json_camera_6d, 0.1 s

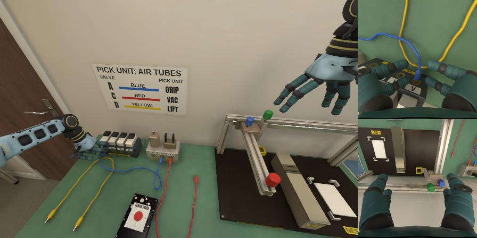R 354 -37 383, 0 78 63, -100 -6 7, 112, tips 19 -66 131, 19 66 131, -19 66 131, -19 -66 131. L -388 184 671, 27 76 59, -96 25 12, 28, tips 19 22 109, 19 -22 109, -19 -22 109, -19 22 109. Base. Camera 620, 0 -78 -63
{"right": {"position": [0.354, -0.037, 0.383], "rotation": [-0.092, 0.624, -0.776, -0.996, -0.058, 0.072], "gripper": 0.112, "thumb": [0.019, -0.066, 0.131], "index": [0.019, 0.066, 0.131], "middle": [-0.019, 0.066, 0.131], "ring": [-0.019, -0.066, 0.131]}, "left": {"position": [-0.388, 0.184, 0.671], "rotation": [0.054, 0.601, -0.798, -0.960, 0.250, 0.124], "gripper": 0.028, "thumb": [0.019, 0.022, 0.109], "index": [0.019, -0.022, 0.109], "middle": [-0.019, -0.022, 0.109], "ring": [-0.019, 0.022, 0.109]}, "base": [0.000, 0.000, 0.000]}

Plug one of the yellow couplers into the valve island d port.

{"right": {"position": [0.354, -0.037, 0.382], "rotation": [-0.093, 0.625, -0.776, -0.996, -0.058, 0.072], "gripper": 0.112, "thumb": [0.019, -0.066, 0.131], "index": [0.019, 0.066, 0.131], "middle": [-0.019, 0.066, 0.131], "ring": [-0.019, -0.066, 0.131]}, "left": {"position": [-0.383, 0.206, 0.634], "rotation": [0.532, 0.506, -0.679, -0.818, 0.514, -0.257], "gripper": 0.028, "thumb": [0.019, 0.022, 0.109], "index": [0.019, -0.022, 0.109], "middle": [-0.019, -0.022, 0.109], "ring": [-0.019, 0.022, 0.109]}, "base": [0.000, 0.000, 0.000]}
